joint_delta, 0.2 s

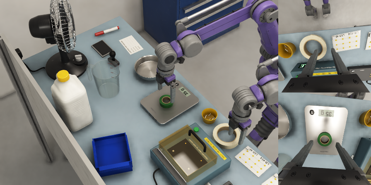R joints 12 17 92 2 81 -12, 489 -280 81, 0 0 -100, 0 100 0, 80. L joints -17 3 101 -3 81 17, 391 52 63, 0 0 -100, 0 100 0, 46. Torso joints 255. Camera 1130 616 1383, -32 -57 -76, -83 55 -6

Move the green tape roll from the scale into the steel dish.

R499507530500500501500 L499511530500500506500
